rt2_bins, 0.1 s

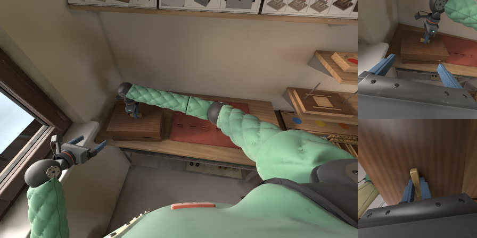R 770 123 142, 0 -1 -100, 97 -25 0, 16. L 532 297 286, 78 -37 -50, -43 -90 0, 110. Base. Head -13 52. Camera 135 -14 865, 59 -14 -79, -22 -97 0

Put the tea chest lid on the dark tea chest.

0 128 128 126 128 128 128 255 128 128 128 128 128 128 0 128 128 128 128 128
